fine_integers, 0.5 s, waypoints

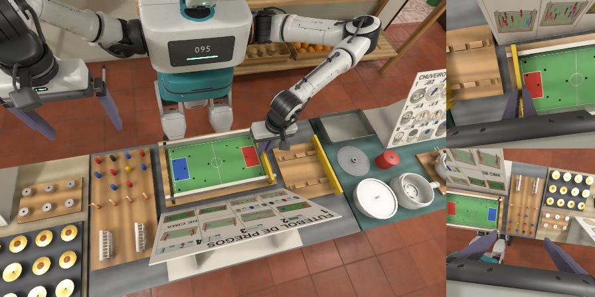R 404 -314 292, 0 0 -100, 0 -100 0, 128. L 423 162 33, 0 0 -100, 0 -100 0, 9. Base. Camera 732 -116 747, -43 18 -89, 23 97 8
40382,-31389,29225,-31400,24,7,12800,42335,16182,3340,31413,-47,63,907,0,0,0

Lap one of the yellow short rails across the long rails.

40377,-31391,29226,-31400,25,7,12800,42332,16192,2583,31426,111,94,28,0,0,0
